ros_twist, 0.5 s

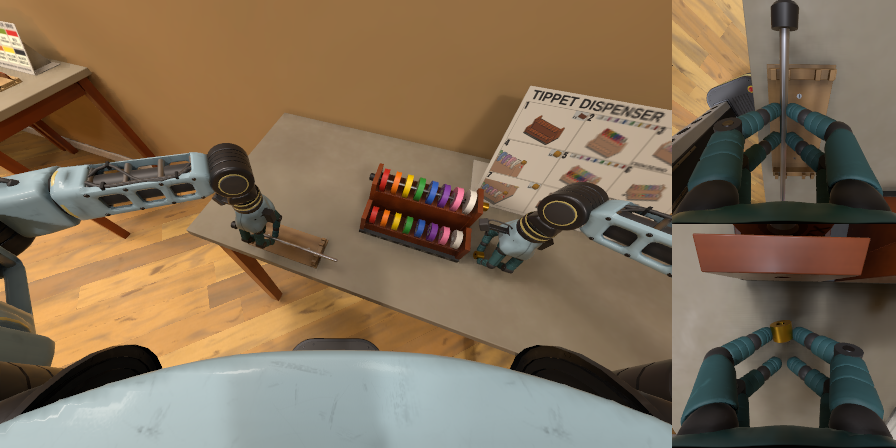R 351 -388 16, 2 5 -100, 95 -32 0, 18, tips 19 -18 130, 19 16 130, -19 11 128, -19 -10 129. L 393 173 52, 0 0 -100, 94 -35 0, 2, tips 19 9 130, 19 -9 131, -19 -10 131, -19 9 130. Base. Head 0 58. Camera 122 -1 543, 53 0 -85, 0 -100 0

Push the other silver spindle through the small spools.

right_twist: {linear: {x: 0.000, y: 0.000, z: 0.000}, angular: {x: 0.00, y: 0.00, z: 0.00}}
right_gripper: {position: 0.003}
right_thumb: {thumb_x: 0.000, thumb_y: 0.000, thumb_z: 0.000}
right_index: {index_x: 0.000, index_y: 0.000, index_z: 0.000}
right_middle: {middle_x: 0.000, middle_y: 0.000, middle_z: 0.000}
right_ring: {ring_x: 0.000, ring_y: 0.000, ring_z: 0.000}
left_twist: {linear: {x: 0.010, y: -0.004, z: 0.006}, angular: {x: 0.00, y: 0.00, z: 0.00}}
left_gripper: {position: 0.000}
left_thumb: {thumb_x: 0.000, thumb_y: 0.000, thumb_z: 0.000}
left_index: {index_x: 0.000, index_y: 0.000, index_z: 0.000}
left_middle: {middle_x: 0.000, middle_y: 0.000, middle_z: 0.000}
left_ring: {ring_x: 0.000, ring_y: 0.000, ring_z: 0.000}
cmd_vel: {linear: {x: 0.000, y: 0.000}, angular: {z: 0.000}}
head: {pan: 0.00, tilt: 0.00}
